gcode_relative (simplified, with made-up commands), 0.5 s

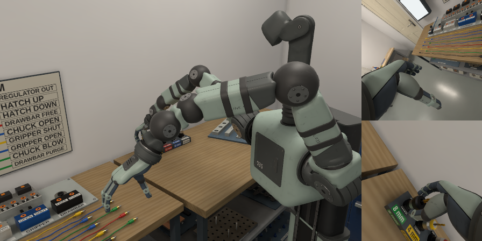R 377 -701 945, -1 1 -100, 58 -82 -2, 41, tips 12 12 104, 20 66 105, 6 66 105, -8 34 55. L 570 72 1155, 0 0 -100, -100 0 0, 81, tips 13 10 103, 18 -89 104, 3 -89 105, -11 -90 102. Base. Camera 644 696 1579, -30 -89 -35, -94 33 -3

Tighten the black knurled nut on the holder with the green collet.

T1 G91 G1 X0.4 Y-0.7 Z-0.4 A-0.2 B-0.5 C52.3 S32.1
T1 M100 (thumb) 0.1 4.9 0.0
T1 M100 (index) 0.0 -4.5 0.0
T1 M100 (middle) 0.0 -5.0 0.0
T2 G91 G1 X0.3 Y-0.1 Z-0.2
